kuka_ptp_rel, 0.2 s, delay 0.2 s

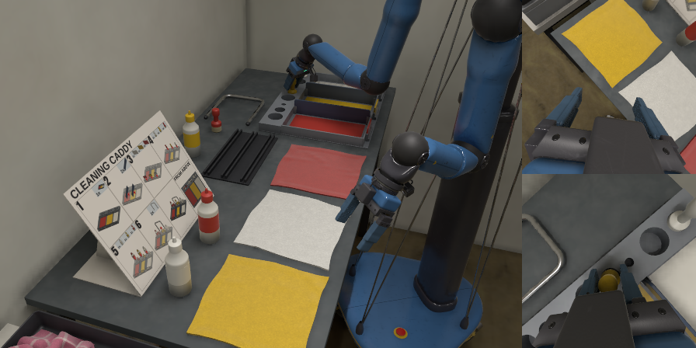R joints 65 6 97 2 -75 -4, 297 -661 885, 23 -41 -88, -87 -49 0, 39. L joints 30 -11 132 11 -92 -18, 417 360 979, 50 7 -86, 14 -99 0, 94. Torso joints 740. Base. Camera 789 1153 1708, -16 -81 -56, -98 20 0

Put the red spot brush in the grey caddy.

R: PTP_REL {A1 0.03, A2 -0.15, A3 0.86, A4 0.01, A5 -0.71, A6 0.00}
R: GRIP(52.0)
